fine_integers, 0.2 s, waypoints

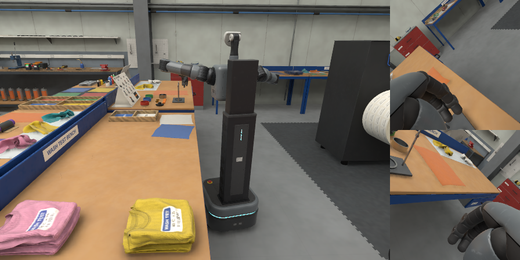R 570 -112 205, 13 5 -99, 93 34 14, 36, tips 17 21 124, 26 73 125, 6 73 124, -15 73 121. L 644 239 212, 8 -4 -100, -90 42 -8, 36, tips 17 -20 124, 26 -73 125, 6 -73 125, -15 -74 121. Base. Camera -1612 679 606, 91 -22 -35, -23 -97 1
56961,-11219,20526,17531,25043,1732,3613,1688,2061,12389,2592,7316,12471,560,7332,12448,-1496,7349,12094,64387,23866,21177,-16594,26115,-1092,3625,1656,-2016,12355,2590,-7289,12458,560,-7295,12477,-1496,-7350,12109,0,0,0

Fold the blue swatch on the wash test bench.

56993,-11199,20458,17578,24985,1798,3638,1695,2040,12390,2578,7269,12469,560,7288,12462,-1473,7296,12088,64397,23890,21157,-16595,26117,-1091,3624,1670,-2081,12357,2581,-7299,12457,560,-7300,12474,-1473,-7298,12104,-19,0,59
